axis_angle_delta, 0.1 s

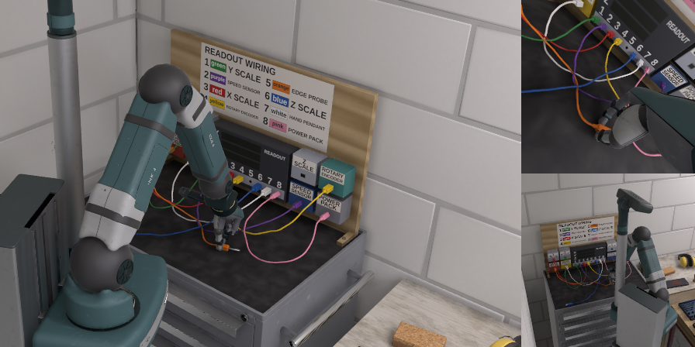R 210 468 14, -11 -11 -99, 42 90 -14, 1, tips 15 30 125, 22 53 124, 5 40 64. Base. Camera 471 -1155 1118, -10 87 -48, 99 15 6

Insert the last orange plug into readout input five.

position: -0.7 0.1 -0.1; rotation: -0.04 -0.41 0.91 6.6; gripper: 0.0; thumb: 0.2 0.8 -0.2; index: -0.1 -0.5 -0.2; middle: 0.0 0.0 0.1
base: 0.0 0.0 0.0
